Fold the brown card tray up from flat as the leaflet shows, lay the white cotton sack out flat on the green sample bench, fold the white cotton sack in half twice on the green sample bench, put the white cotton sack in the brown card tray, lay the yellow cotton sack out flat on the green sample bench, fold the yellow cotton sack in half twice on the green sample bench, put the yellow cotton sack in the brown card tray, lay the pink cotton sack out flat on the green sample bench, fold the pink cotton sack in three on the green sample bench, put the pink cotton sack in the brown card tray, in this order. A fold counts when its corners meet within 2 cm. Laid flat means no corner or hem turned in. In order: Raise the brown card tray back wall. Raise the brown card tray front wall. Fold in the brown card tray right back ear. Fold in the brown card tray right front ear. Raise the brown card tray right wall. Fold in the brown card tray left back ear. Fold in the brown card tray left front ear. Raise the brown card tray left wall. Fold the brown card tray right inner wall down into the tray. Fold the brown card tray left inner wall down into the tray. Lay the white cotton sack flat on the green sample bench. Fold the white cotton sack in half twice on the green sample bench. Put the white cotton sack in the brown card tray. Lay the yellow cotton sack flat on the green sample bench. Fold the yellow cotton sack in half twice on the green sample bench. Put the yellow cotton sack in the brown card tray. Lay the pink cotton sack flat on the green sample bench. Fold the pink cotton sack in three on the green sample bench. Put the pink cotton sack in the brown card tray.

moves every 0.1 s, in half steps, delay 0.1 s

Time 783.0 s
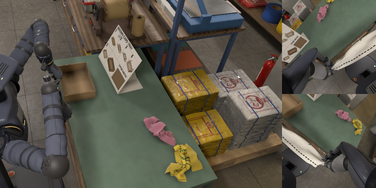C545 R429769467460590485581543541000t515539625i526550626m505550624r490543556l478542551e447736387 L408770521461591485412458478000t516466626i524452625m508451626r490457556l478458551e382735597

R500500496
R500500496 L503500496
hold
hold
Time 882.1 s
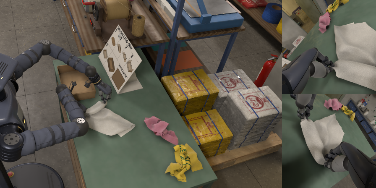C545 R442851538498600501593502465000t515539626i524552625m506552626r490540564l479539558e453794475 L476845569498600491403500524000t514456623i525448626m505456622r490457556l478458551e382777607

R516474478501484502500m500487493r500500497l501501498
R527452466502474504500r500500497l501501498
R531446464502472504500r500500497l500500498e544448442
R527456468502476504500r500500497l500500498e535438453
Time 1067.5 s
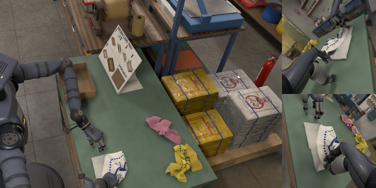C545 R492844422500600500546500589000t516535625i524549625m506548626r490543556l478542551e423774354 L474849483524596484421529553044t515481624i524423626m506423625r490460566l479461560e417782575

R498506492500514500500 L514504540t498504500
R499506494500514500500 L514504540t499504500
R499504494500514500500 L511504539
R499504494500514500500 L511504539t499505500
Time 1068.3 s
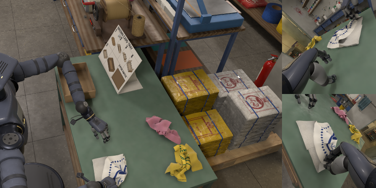C545 R492846418500600501563499577000t516535625i524549625m506548626r490543556l478542551e419774352 L479849499524596484420529553046t516484624i524423626m506423625r490460566l479461560e412778584

R499504494498512501500 L510504533t497504501
R500502496498508501500 L507504523
L505504515
R500502500
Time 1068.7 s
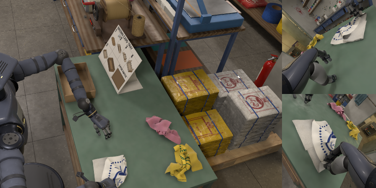C545 R491847417500600500569500572000t516535625i524549625m506548626r490543556l478542551e418773351 L481849504524596484420529553046t516484625i524423626m506423625r490460566l479461560e410775586

hold
hold
R501500502 L499492485t497504500
L499480462
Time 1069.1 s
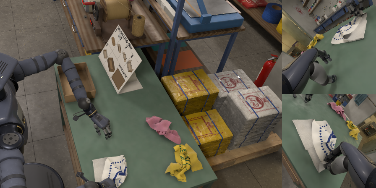C545 R491847417500600500569500572000t516535625i524549625m506548626r490543556l478542551e418773351 L481848505524596484420529553046t516484625i524423626m506423625r490460566l479461560e410775586

L499470431t500500499
L498472409t502497500
L496482394e544504433
L496496392t501498500e544512424
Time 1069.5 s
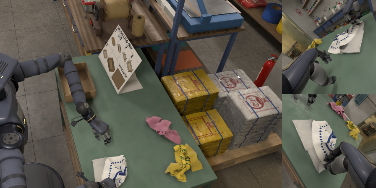C545 R491847417500600500569500572000t516535625i524549625m506548626r490543556l478542551e418773351 L480843488524596484420529553047t514485624i524423626m506423625r490460566l479461560e415774579

L499502393e542516416
L497502396e533518420
Re497498499 L497504414e524522432
L498510438e512534453
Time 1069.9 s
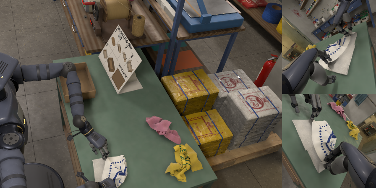C545 R492847417500600500569500572000t516535625i524549625m506548626r490543556l478542551e418773351 L480843465523596484420529553046t515484624i524423626m506423625r490460566l479461560e424777561

L498522470e503542479
L500522491e497536495
L499522503e495534503
L499514503e494528505
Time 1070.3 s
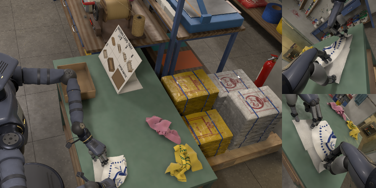C545 R492847417500600500569500572000t516535625i524549625m506548626r490543556l478542551e418774351 L479848459524596484420529553046t515484624i524423626m506423625r490460566l479461560e426784554

L501508502
hold
hold
hold
hold
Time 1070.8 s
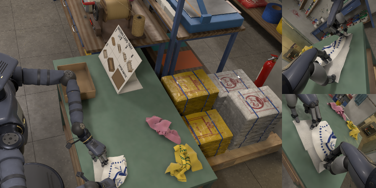C545 R491847417500600500569500572000t516535625i524549625m506548626r490543556l478542551e418774351 L479848460524596484420529553045t515483624i524423626m506423625r490460566l479461560e425787555

R498500501500502500500 L499504507t501502501
R496500502 L498504514
R495500503500502500500 L499504525
R493500504500504500500 L498506532t500504500
R494498505 L498506535t499505500
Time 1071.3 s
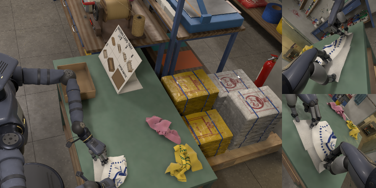C545 R491847417500600500570500571000t516535625i524549625m506548626r490543556l478542551e417774351 L479848462524596484420529553043t516481625i524423626m506423625r490460566l479461560e424787557

R494498505500504500500 L498506535
R493500504 L498504535t498506500
R493502504500504500500 L498504535t498506500
R492500506500504500500 L499506538t498506500
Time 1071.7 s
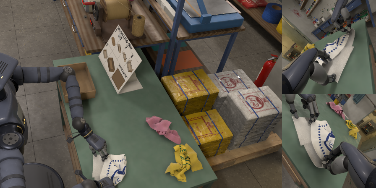C545 R489847418500600500572500569000t516535624i524549625m506548626r490543556l478542551e416773351 L479848469524596484420529553044t516482624i524423626m506423625r490460566l479461560e422787564

R491500509500504500500 L503504541e487490531
R491500509500506500500 L506504546t499505501e487486531
R492500511500506500500 L508506547e485488532
R492500511500506500500 L511506548
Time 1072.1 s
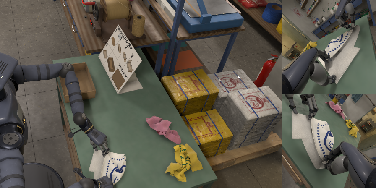C545 R487847420500600500574500567000t516535624i524549625m506548626r490543556l478542551e416773350 L480848477524596484421529553046t515484624i524423626m506423625r490460566l479461560e420785570

R492502511500506500500 L510506546
R492502511500506500500 L509506549
R494500510500506500500 L509506549
R492500511500504500500 L509506549
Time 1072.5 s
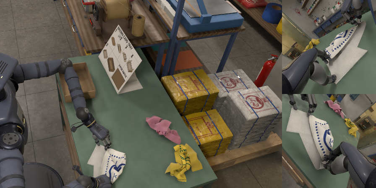C545 R485847422500600500578500563000t516535624i524549625m506548626r490543556l478542551e416773350 L482848487524596484420529553046t515484625i524423626m506423625r490460566l479461560e417782576

R492500511500504500500 L509506549t498505500
R492500511500506500500 L509506549
R492500511500506500500 L511506548
R492502511500506500500i496489495 L512506550
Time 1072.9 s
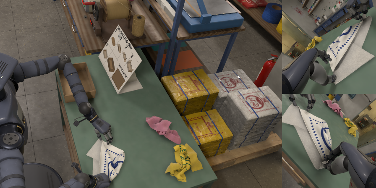C545 R484847425500600501580500560000t516535625i524549625m506549626r490543556l478542551e416773351 L484848497524596484421529553045t515483625i524423626m506423625r490460566l479461560e413780581

R491502509500506500500 L510506551
R493502508498506501500 L510506551e487482518
R493502508498506501500 L509506549t495507500e489478514
R494500510500504500500 L509504540t496505500e490486512
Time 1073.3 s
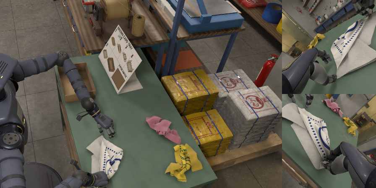C545 R482847427500600500583500556000t516535624i523549625m506548626r490543556l478542551e417774351 L486849506524596484420529553046t516484625i524423626m506423625r490460566l479461560e411777585

R495500507 L506504530e495490507
R497500504500502500500 Lt497503500e496498505
Lt498502500
hold
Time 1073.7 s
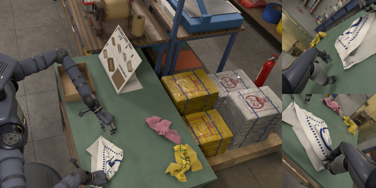C545 R480847428500600500584500554000t516535624i523549625m506548626r490543556l478542551e417774351 L487848512524596484420529553047t515485624i524423626m506423625r490460566l479461560e409774587

R501502502
Lt498502500
Lt499502500
L499502503t499501500
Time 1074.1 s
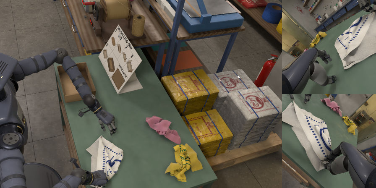C545 R481847428500600500584500554000t516535624i523549625m506548626r490543556l478542551e418774351 L487848512524596484420529553047t514485624i524423626m506423625r490460566l479461560e409774587

L494488492
L486472476
L474464448t501499500
L463468427t501498500
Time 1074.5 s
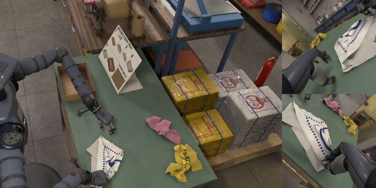C545 R481847428500600500584500554000t516535624i523549625m506548626r490543556l478542551e418774351 L485845509524596484420529553048t513486624i524423626m506423625r490460566l479461560e409772587

L456484414
L455498408t501499500e526528467
L455506406e530530458
L458504409
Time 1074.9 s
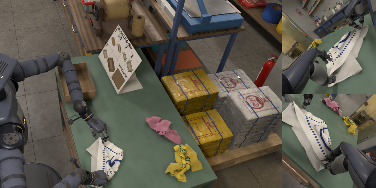C545 R481847428500600500584500554000t516535624i523549625m506548626r490543556l478542551e418774351 L476842490524596484420529553046t515484624i524423626m506423625r490460566l479461560e413776582

L468510433
L479516459
L491522482
L498524496
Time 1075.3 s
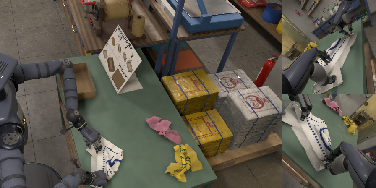C545 R481847428500600500584500554000t516535624i523549625m506548626r490543556l478542551e418774351 L469845477524596484420529553046t515484624i524423626m506423625r490460566l479461560e418783574

R500500500 L501522502
L499516503
L498510505
L498506514
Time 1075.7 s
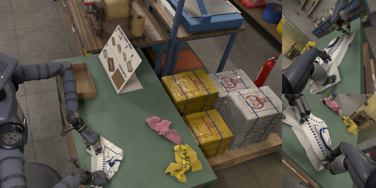C545 R481847428500600500584500554000t516535624i523549625m506548626r490543556l478542551e418774351 L469848477524596484421529553045t515483624i524423626m506423625r490460566l479461560e417787573

L500506527
L500506540e485488528
L499504546t499504500e481490532
L499504546e477496534
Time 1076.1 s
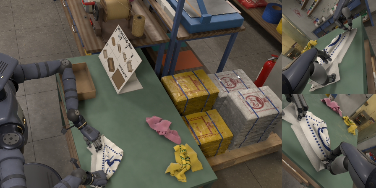C545 R481848428500600500584500554000t516535624i523549625m506548626r490543556l478542551e418774351 L469849483524596484421529553043t516480624i524423626m506423625r490460566l479461560e415786577

L500504545t498505501e478494531
L500504545t498505501e478490531
L499504547t498506501e477490530
L499506547
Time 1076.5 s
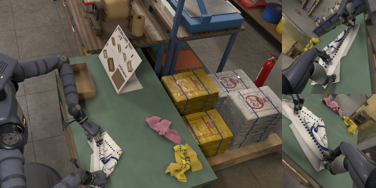C545 R481847428500600500584500554000t516535624i523549625m506548626r490543556l478542551e418774351 L469848492524596484421529553044t515482624i524423626m506423625r490460566l479461560e411784584

L499506547
L499504546t498506500
L498494532t498507500
L499480516
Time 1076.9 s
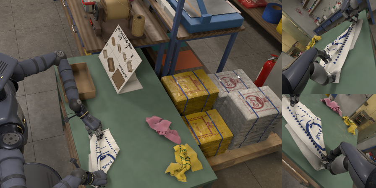C545 R481847428500600500584500554000t516535624i523549625m506548626r490543556l478542551e418774351 L469848502524596484420529553045t515483624i524423626m506423625r490460566l479461560e406781590

L498460496
L497448481t501497500e512454492
L498452479t501496500
L499466485t501496500
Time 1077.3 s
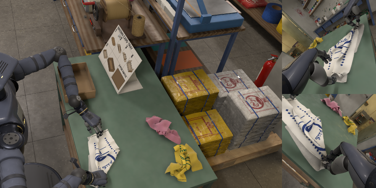C545 R481847428500600500584500554000t516535624i523549625m506548626r490543556l478542551e418774351 L469839500524596484421529553049t514487625i524423626m506423625r490460566l479461560e406775591

L499482494
hold
hold
hold
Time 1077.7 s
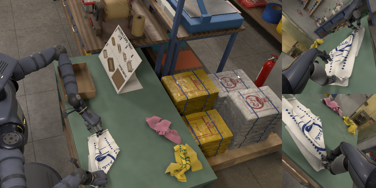C545 R481847428500600500584500554000t516535624i523549625m506548626r490543556l478542551e418774351 L469836499524596484420529553046t514484625i524423626m506423625r490460566l479461560e407771590

R500498500500496500500 L501502484500494504500t501496500i500505500m500504500
R502498499501494502500 L501506466502486508500t501488500i500512500m500512500
R503498496504490503500 L500508448502478513500t500494500i500505500m500505500
R504496495504488503500 L501510436502472517500t500493499i499503499m500503499r500500499l500500499
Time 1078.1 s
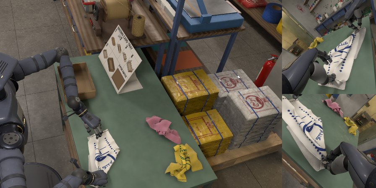C545 R481847428499600501582500557000t516535624i523549625m506548626r490543556l478542551e418774351 L469837494521597486416525548032t515477625i524431626m506430626r490460566l479461560e410772586

R503496496504488503500 L503510431502470517500t500498500i500503500m500503500r500499500l501500500e557504417
R504496498505486504500 L502512429504470516500t500496500i500504500
R504496498505486504500 L502512429505470518500t500498500i500501500m500501500r500500501
R504496498505486504500 L502512429503470519500t501488497i499505498m500505498r500500498l500500499
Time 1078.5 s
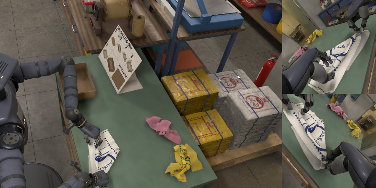C545 R481846428496600504576500565000t516535624i523549625m506548626r490543556l478542551e417773351 L469840479510599491405512528024t515473624i524434625m506434625r490459566l479461559e421773570

R504496498504486503500 L503510431502470517500t500497499i500502499m500502499r500501500l499500500e529534411
R504494498504488503500 L500510435504472516500t501491498i500506499m500506499r500500498l500500498e519554418
R502496499504492503500 L499518449502478513500t501487496i499508499m500507498r500500497l500500497e508564433
R502498499503494501500 L500524469502486508500t501485495i499508498m500508497l501499497e500558455
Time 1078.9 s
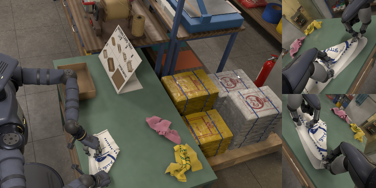C545 R482845427494600506569500572000t516535624i523549625m506548626r490543556l478542551e417774351 L468842465498600494400499507012t516465622i523438624m506438624r490460564l479461558e427781550

L500528487t499510503i501494502m500495502r500500502l500500502e494552479
L501530497500498500500r500500502l500501502e490550494
L501526502i501493502r500500502l500501502e490542498
R498498501 L500518500i500498500r500500502l500500501e491530500
